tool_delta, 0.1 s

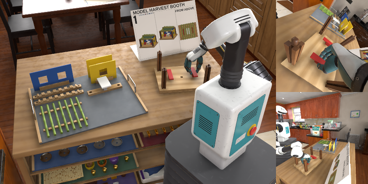R 288 1025 1405, 1 99 -11, -97 -2 -24, 19, tips 15 28 124, 21 62 126, 3 61 125, -13 59 121, -28 58 110. Base. Camera 1076, -1 64 77, 100 2 0

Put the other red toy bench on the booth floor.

R500499505500500500485t500520494i499489496m501494497r501497499l500500500 B500500500
